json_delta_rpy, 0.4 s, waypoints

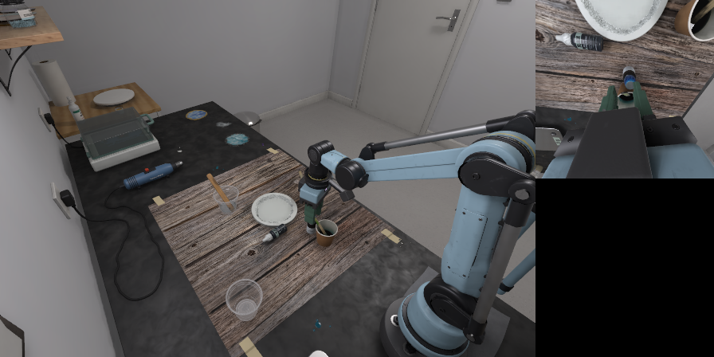R 357 -17 87, 0 0 -100, 33 -94 0, 30. Camera 6 388 657, 63 -45 -64, -60 -80 -2

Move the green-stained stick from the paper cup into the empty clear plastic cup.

{"arm": {"position": {"x": 0.1, "y": 0.0, "z": 0.3}, "grip": 0.08}}
